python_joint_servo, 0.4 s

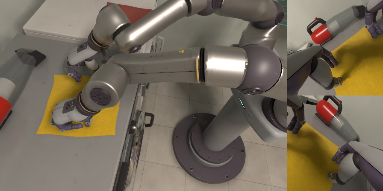R joints -24 71 44 -46 47 48, 748 -2 25, -2 0 -100, 100 -7 -2, 40, tips 17 24 137, 25 80 138, 5 80 138, -11 30 88. L joints -9 60 55 -34 35 21, 760 181 24, -1 0 -100, -100 7 1, 40, tips 17 -23 137, 25 -79 138, 6 -80 138, -11 -30 89. Camera 608 453 574, -9 -55 -83, -100 8 5
right.servo_j([-0.423, 1.244, 0.763, -0.801, 0.822, 0.845])
right.gripper.move(0.040)
right.move_thumb(0.017, 0.024, 0.137)
right.move_index(0.025, 0.080, 0.138)
right.move_middle(0.005, 0.080, 0.138)
right.move_ring(-0.011, 0.030, 0.088)
left.servo_j([-0.154, 1.043, 0.956, -0.596, 0.612, 0.367])
left.gripper.move(0.040)
left.move_thumb(0.017, -0.023, 0.137)
left.move_index(0.025, -0.079, 0.138)
left.move_middle(0.006, -0.080, 0.138)
left.move_ring(-0.011, -0.030, 0.089)

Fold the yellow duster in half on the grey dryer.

right.servo_j([-0.415, 1.249, 0.798, -0.830, 0.788, 0.880])
right.move_thumb(0.017, 0.023, 0.137)
right.move_ring(-0.011, 0.031, 0.088)
left.servo_j([-0.146, 1.050, 0.984, -0.623, 0.577, 0.395])
